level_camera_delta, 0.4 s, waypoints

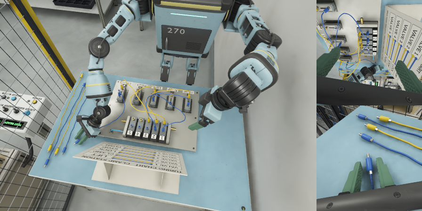R -411 902 325, -65 54 -53, -63 0 77, 28. L 149 566 305, -35 93 14, -40 -1 -92, 110. Base. Camera 911, 1 86 51, 100 -1 0

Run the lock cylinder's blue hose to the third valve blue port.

R500501500501500500472 L500500500 B500500500
